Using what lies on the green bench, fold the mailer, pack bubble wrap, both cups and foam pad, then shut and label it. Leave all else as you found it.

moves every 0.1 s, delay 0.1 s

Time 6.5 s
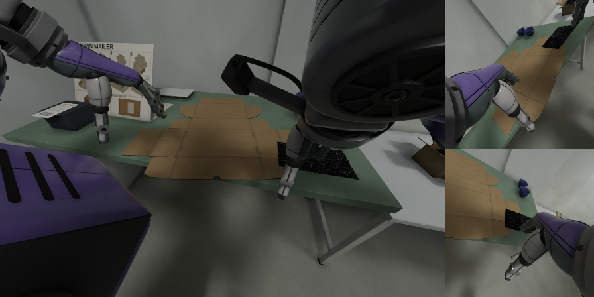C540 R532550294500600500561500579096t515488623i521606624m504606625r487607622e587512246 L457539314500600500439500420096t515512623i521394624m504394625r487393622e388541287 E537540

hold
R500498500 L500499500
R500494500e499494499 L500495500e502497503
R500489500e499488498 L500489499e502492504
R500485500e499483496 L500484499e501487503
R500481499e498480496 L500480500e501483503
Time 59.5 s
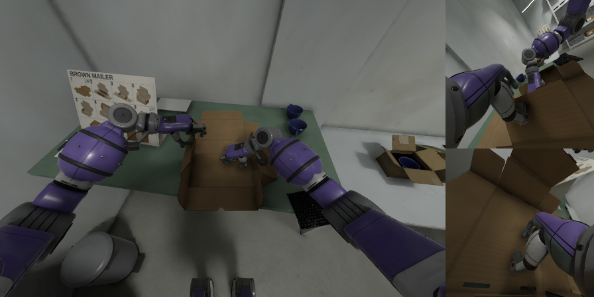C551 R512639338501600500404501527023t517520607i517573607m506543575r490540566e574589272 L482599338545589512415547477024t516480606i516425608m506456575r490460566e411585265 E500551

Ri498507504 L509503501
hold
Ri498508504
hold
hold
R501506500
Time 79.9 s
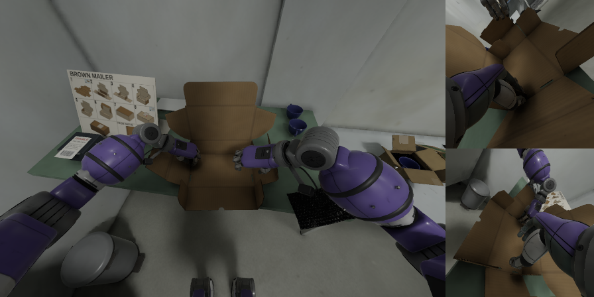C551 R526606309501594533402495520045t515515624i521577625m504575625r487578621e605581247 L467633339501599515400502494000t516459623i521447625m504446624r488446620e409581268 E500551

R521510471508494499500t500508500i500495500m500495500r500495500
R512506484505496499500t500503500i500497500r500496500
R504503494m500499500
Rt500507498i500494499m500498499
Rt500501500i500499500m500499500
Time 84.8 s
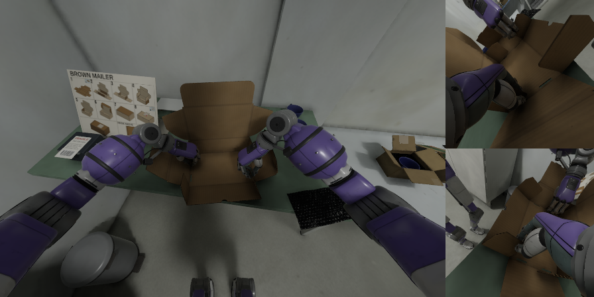C551 R528622319520597485402520499000t515543622i522553624m503557624r487551621e584584272 L467634339500599515400501494000t516458622i520446625m504447624r487447620e410581268 E500551

R513516515500510513500m502487495
R512521514501509509500
R510524511503507505500
R507524507506505502500
R505524503508502499500
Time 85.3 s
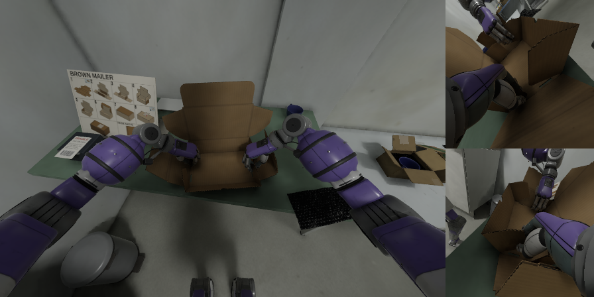C551 R531626327499599489401500514000t511547620i522554625m505561627r487551621e586586267 L467634338500599515400501494000t516458623i520446625m504447624r487447620e410581268 E500551

R504523501508500498500
R504521499507500498500 Lt507471484i498525486
R504517498505500498500
R503511498503499499500
R503510498502499499500
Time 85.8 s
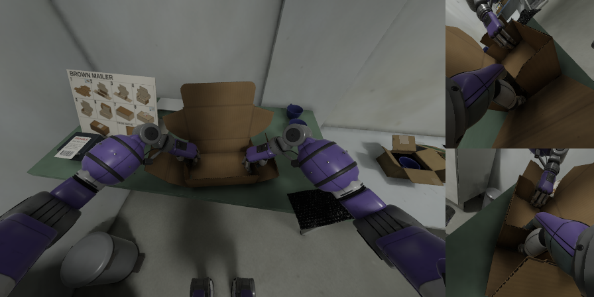C551 R531631329499600499401499514000t509547620i522554625m505561628r487551621e587588264 L467634338500599515400501494000t517458622i522447625m504446624r487447620e410581268 E500551

R503509498
hold
hold
R503509499500498498500t511525486i497481491 L499504499503498499500t506472485i497524486r501502499
R504510500500497498500 L498504497508496498500t506473486i497524487m500505498
R504511500500496499500t511524487i497482491m500484492 L497504497510495497500
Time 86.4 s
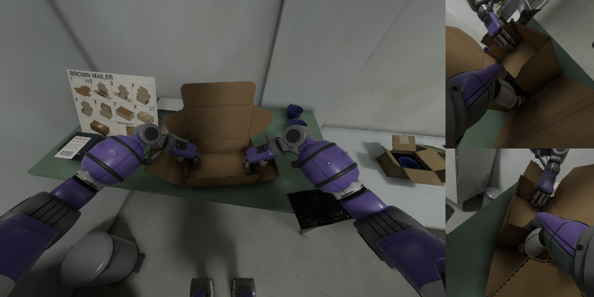C551 R531631329499600500401499514000t509547620i522554625m505561628r487551621e587588263 L467634338501599517400502493000t517458623i522447625m504446624r488447620e409582267 E500551

R504511501501496499500 L497504497510496497500t506474487i497523487
R504511501501496499500t510523488 L498505496513498498500
R505510501500496498500i495482492 L498505496516499500500t506476488i497522488
Rm499485493 L499506496517499502500
L500506497516498505500i497521489
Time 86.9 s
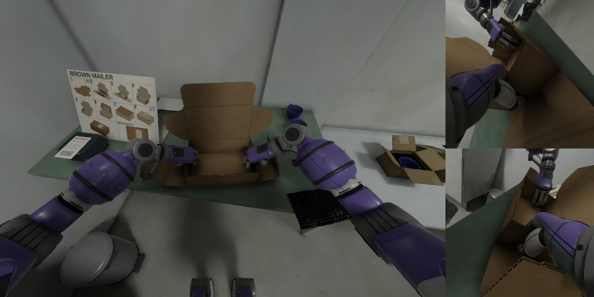C551 R532633330499600500400499508000t510547620i524555625m505560627r487550621e586587265 L466634338504592539401509489000t516459623i522447625m504445625r488444621e404584256 E500551

L500507498514497507500
L500507498512496508500
L500507499509496508500
L500507499507496506500
L499507499505498504500
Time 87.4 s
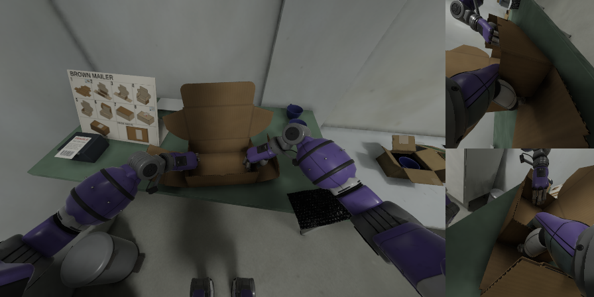C551 R532633330499600499400499507000t510547620i522556625m504561627r487550621e586587266 L466633338492581558401502485000t516460623i522448624m504446625r488445621e404588249 E500551

hold
R502508500
hold
Rt507517492i498484493m501489495
R502507500t502506498i499495498m500496499
R502504500t500499500i500501500m500501500
R502497499t500499500i501501500r500502500 Li498519490
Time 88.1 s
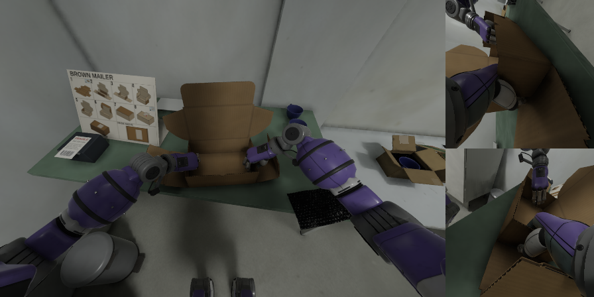C551 R532633330500600500400500507000t509546620i521557625m504561628r487550621e586587265 L466633338489580560401499483000t516460623i522448624m504446625r488445621e404588248 E500551

R502487499t500498500i500501500m500501500r500503500
R501471500t500498500i500501499m500501499r500504500
R499458500t500497500m500502499r500504500
R499450500t502489502i500506499m500505498r499512501
R500447501t503491503i499503500m500500499r500511500 Lt505473487r499500500
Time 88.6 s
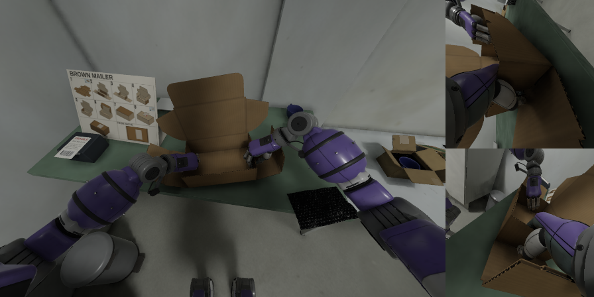C551 R533617329501600500400501507008t510541621i522563625m504566627r487557621e590583268 L466633337490579560401500483000t516460623i520448624m504447625r488448620e404588247 E500551

R503446502t504490503i499503500m500500499r500510500
R509450503500500501500t504494502i499499500m500496499r501503500
R525459507501502505500i500498500r501500500
R540474510501504510500t501500500m500496499r500498500
R552485511502506514500t501502500i501500500m500499500r500497500
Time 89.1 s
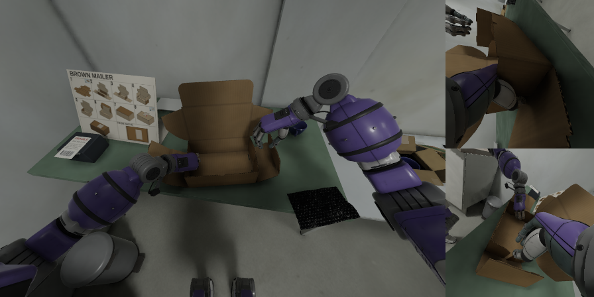C551 R540594331496600502400496509017t515531624i521564625m504563625r488565621e594576272 L467633337489579560401499483000t515460623i520448624m504446625r487446620e405589247 E500551

R555494511503506515500t501510498i500496499m500498499r500496500
R555505512504506515500t500502500i500496500m500498500
R546516512504507515500t500506498i499495499m500497499r500497500
R530533511504507515500t499497501i500501500m500499500r500499500
R513548510504506515500t500499500i500501500r500498500
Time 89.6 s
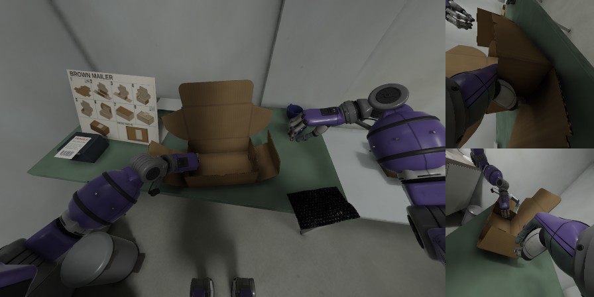C551 R565595338469594510407467519006t515538623i521559624m504560625r488560621e602575262 L466633337489579560401499483000t515460623i520448624m504446625r487446620e404589247 E500551

R502557508504507515500t501507498i500496499m500498499
R497555506504507515500t500499501i500500501m500499501
R496546503503507515500t500499501i500501501m500500501
R497532501503507515500t501510497i500495498m500497499
R498521499504506514500t500498501i500499500m500499500
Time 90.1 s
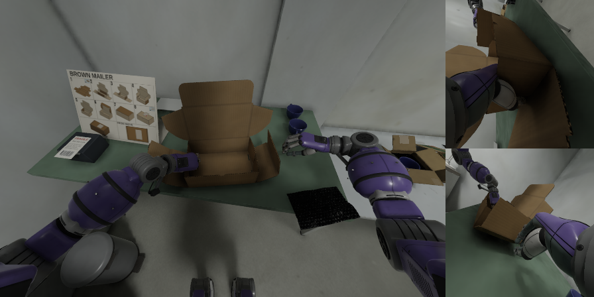C551 R565621341443579523426438527003t516540623i521558625m504558625r488558621e591587259 L466633337489579560401499483000t515460623i520448624m504446625r487446620e404589247 E500551

R498513499504505512500t500504499i500497499m500498499
R499507500502504508500t501510496i500494498m500496499
R499504500501502504500t500496501i500501501m500500501 Lm500506496r501502499
Rm500502501
R500501501
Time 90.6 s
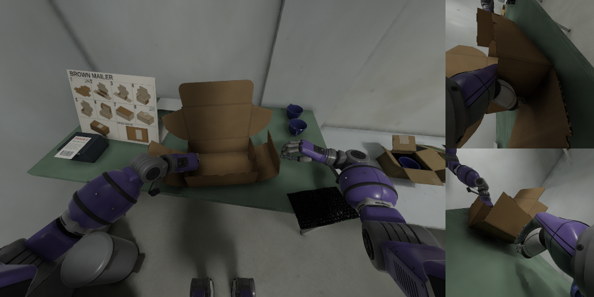C551 R564625341434570529436428528002t516540623i521557625m504557625r488558621e588590258 L466633337489579560401499483000t515460623i520448624m503446624r488446620e404589247 E500551

hold
hold
R486505500500499501500
R473509500500498502500t500499500
R472503500500497502500
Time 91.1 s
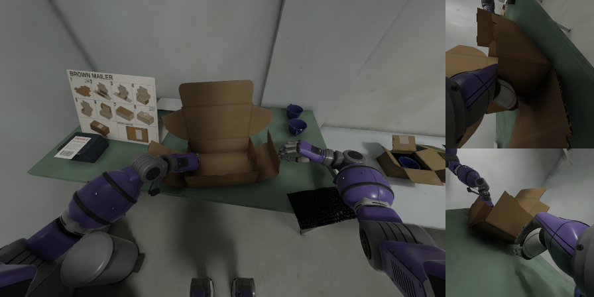C551 R561626341433569529437428527006t515537624i521558625m504558625r488558621e587591259 L466633337489579560401499483000t515460623i520448624m503446624r488446620e404589247 E500551

R479493501501495502500t500498500i500501500m500501500r500501500
R484488502501495501500
R484488502500495501500i500502500m500501500r500501500
R484489502500494500500
R483490502500494500500t500499500i500502500m500501500r500501500
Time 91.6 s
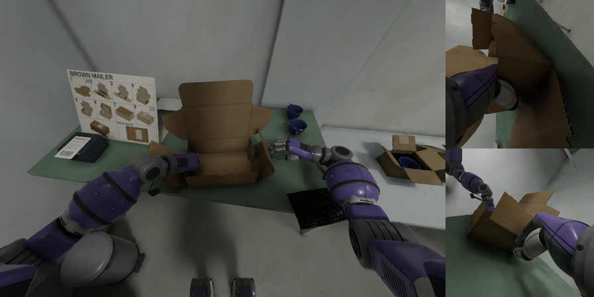C551 R550621341429567523436426520009t515535624i521559625m504559625r488559621e583592260 L466633337489579560401499483000t515460623i520448624m503446624r488446620e404589247 E500551

R483492503500495500500i500502500 Lr500501500
R484494503500495500500
R489497502
hold
Ri500501501
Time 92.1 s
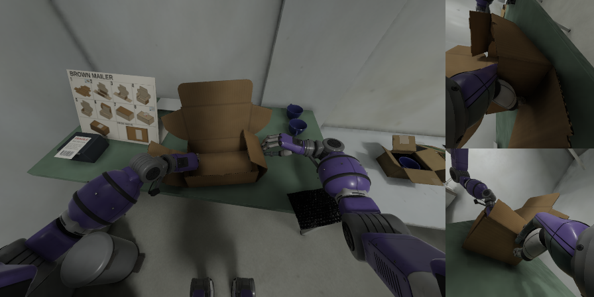C551 R543618342428567518435426516011t515534624i521560625m504560625r488560621e581592263 L466633337489579560401499483000t515460623i520448624m503446624r488446620e405589247 E500551

hold
R500499501500499501500t500496500i501505501m500504500r500504500
R500496503500495502500t500494500i501508500m500506500r500506500
R499492506500490503500t500497500i500506500m500503500r500503500
R495490506500488500500t500494500i500510499m500506500r500506500
R489490504500489497500t500497500i500507500m500503500r500503500
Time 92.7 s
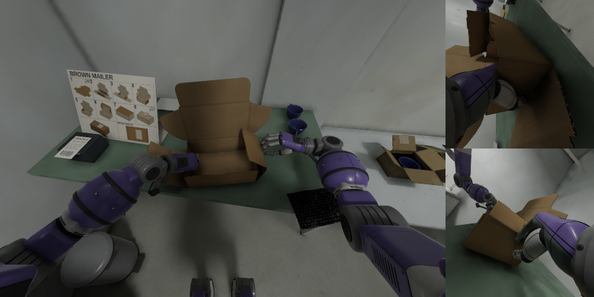C551 R543616343425565511436424509021t515529624i521566625m504565625r488565621e579587272 L466633337489579560401499483000t516460623i520448624m503447624r488446620e404589247 E500551

R484493500501493495500t500492500i500512500m500508500r500508500
R481495498502498493500t500497500i500507500m500503500r500503500
R479497497504502491500t500492500i500511499m500507500r500507500
R478498497507505490500t500496500i500507500m500503500r500503500 Lt504473486m501504498r500502500
R478501496507505489500t500492500i500516501m500508500r500508500
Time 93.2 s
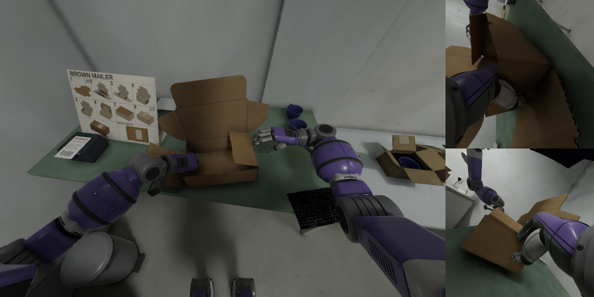C551 R536613343431572508428431502035t515522624i521572624m504572625r487572621e579588270 L466633337489579560401499483000t516460623i520448624m503447623r488446620e404589247 E500551

R480503496507504489500t500497500i501514501m500503500r500503500
R481504497507503490500t500493500i501522501m500510500r500507500 Lr500502500
R481506497507503490500t500492500i502528500m500515500r500508500 Lt504470484i500516492m500504498
R482507497506502489500i502531500m500517501
R482509497506502487500i503533499m500517501 Lr500502499
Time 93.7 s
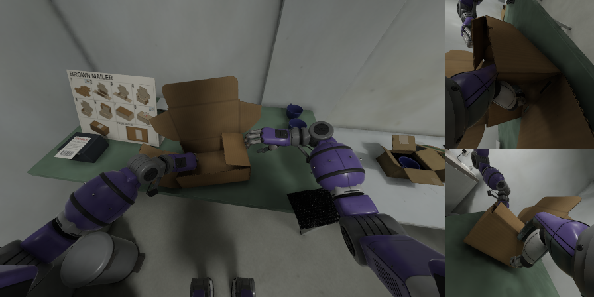C551 R530613342449582525415447501050t515511624i519573624m504578624r487584621e580593261 L464633338489577562401500483000t516461623i519448624m504450622r488450620e403588246 E500551

R483511496505501486500i504534498m500516501e503501494
R483511496505500486500i504534497m501516501
R485510498506501486500i504532496
R484511498506502486500t500504500i501515499m500503501r500497500
R487514498507502487500i500503500m500497501r500496500
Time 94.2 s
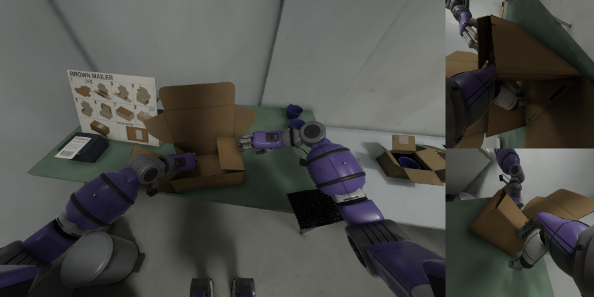C551 R527617341468588535406467499061t515508624i522582626m504588624r487586621e582593259 L463634339487577562402498482000t519463624i519447625m504452621r488451619e403588246 E500551

R490521497507502487500t500506500i500498500m500496501r500495500
R495528498507502487500t500505501i500499501m501496502r500495500
R497531497507503486500t500507500i502499500m501495501r500493500
R501533496507504488500t500510500i501496500m502493502r500489500
R506539497506505489500t500511500i501494500m503491502r500488500
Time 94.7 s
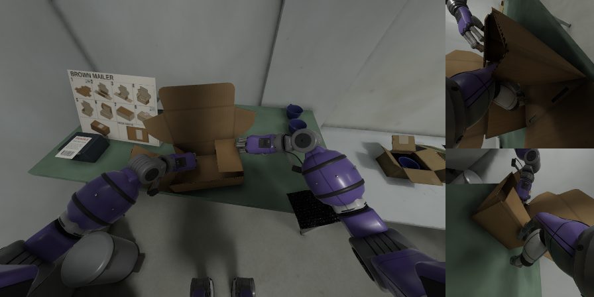C551 R527619342485583553402482501042t515517624i520571625m500578623r487577621e584596252 L463634339486577562402498481000t519463624i519447625m504452621r488451619e404589247 E500551

R500502503500500500500t500499500i501500501m503498502r500499500 L500502503500500500500
R493480505t500494500i500508500m502509502r500507500
R495484504500499500500m502514501
Lt500473486i500521490m501503498
Rm503509501
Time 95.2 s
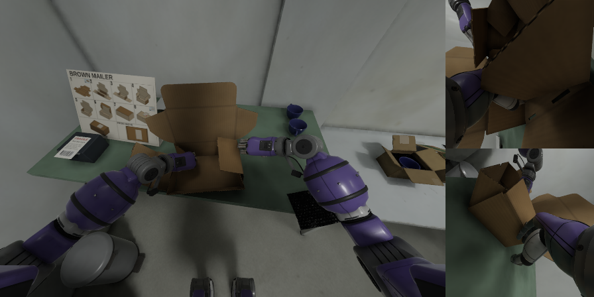C551 R527618342485582556402481502041t515518624i521574625m503573625r487577621e585595251 L463633339485577562402497480000t520459622i519445625m504451622r488451619e404589246 E500551

R498503500i500503500m502509501 L502503499
Rm502509501
Rm501509501
Rm501509502
Rm501509502
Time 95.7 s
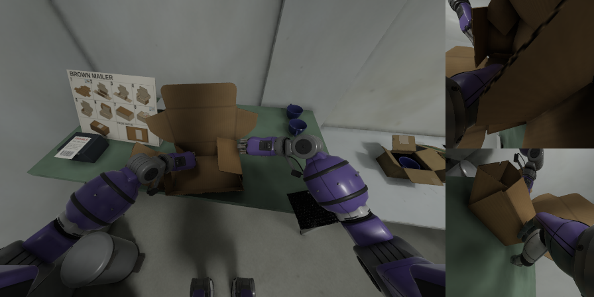C551 R527618342486582556402481502044t515517624i521577625m505575625r487577621e585595251 L463633339485577562402498480000t522459622i522446625m505451621r488451619e404589246 E500551

Ri501501501m501510501
hold
Ri500499500m500509501
hold
hold
